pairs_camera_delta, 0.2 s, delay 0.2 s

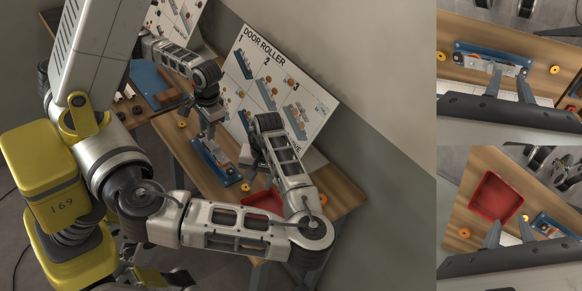R 106 97 1087, -2 67 74, -98 -18 13, 34. L -33 -42 1222, -2 67 74, -53 -64 56, 31. Base. Camera 970, 1 -67 -74

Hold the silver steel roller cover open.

R: position x=+1 y=+0 z=+0 rotation rx=-0.1 ry=+0.0 rz=+0.0 | L: position x=+23 y=+28 z=-15 rotation rx=+0.0 ry=+0.2 rz=-0.1 grip=-3 | base forward=+0 left=+0 turn_left=+0.0
